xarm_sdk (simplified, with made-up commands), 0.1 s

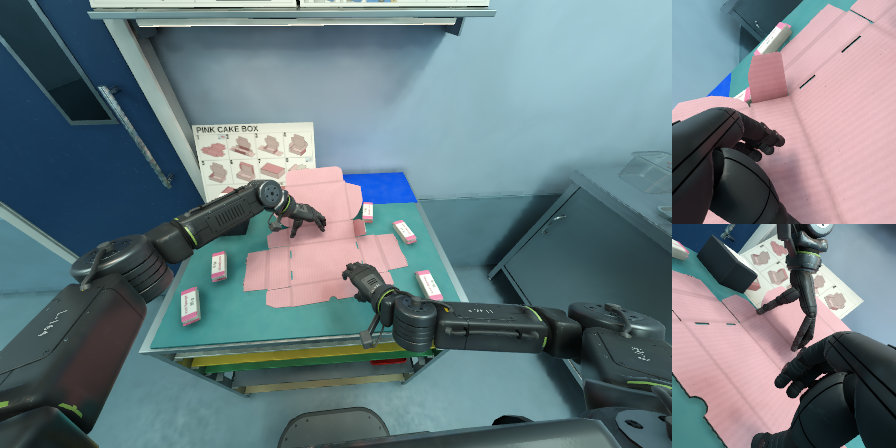R 405 -73 937, 37 17 -91, 83 39 41, 40, tips 13 13 105, 18 66 106, 3 66 105, -10 66 102, -23 68 92. L 608 38 927, 7 2 -100, -24 97 1, 81, tips 13 10 103, 18 -88 105, 3 -89 105, -10 -90 102, -23 -88 86. Base. Head -5 46. Camera 134 -8 1450, 69 -6 -72, -9 -100 0
right.set_servo_cartesian([405.0, -72.6, 937.4, 155.9, 0.0, 115.1])
right.set_gripper_position(423)
right.move_thumb(12.8, 13.1, 104.6)
right.move_index(17.8, 65.6, 105.7)
right.move_middle(3.3, 65.9, 105.5)
right.move_ring(-10.4, 65.7, 102.0)
right.move_little(-23.2, 67.7, 91.9)
left.set_servo_cartesian([608.3, 38.0, 926.8, 179.6, 4.0, -166.3])
left.set_gripper_position(850)
left.move_thumb(12.7, 10.3, 103.3)
left.move_index(17.9, -87.7, 104.7)
left.move_middle(3.4, -89.4, 105.4)
left.move_ring(-10.4, -90.3, 102.1)
left.move_little(-23.4, -88.0, 85.7)
base.move(0.0, 0.0, 0.0)
head.move(-5.1, 46.1)

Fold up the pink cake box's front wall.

right.set_servo_cartesian([406.4, -72.8, 922.0, 154.2, -0.2, 115.1])
right.move_thumb(12.8, 12.9, 104.6)
right.move_index(17.8, 65.8, 105.8)
right.move_ring(-10.4, 65.8, 102.0)
right.move_little(-23.3, 67.8, 91.9)
left.set_servo_cartesian([610.6, 37.6, 923.9, 179.6, 4.0, -166.3])
left.move_thumb(12.8, 10.4, 103.4)
left.move_index(17.9, -89.5, 104.8)
left.move_middle(3.5, -89.4, 105.4)
left.move_ring(-10.4, -90.4, 102.1)
left.move_little(-23.4, -87.7, 86.5)
base.move(0.0, -0.1, 0.0)
head.move(-5.3, 46.0)
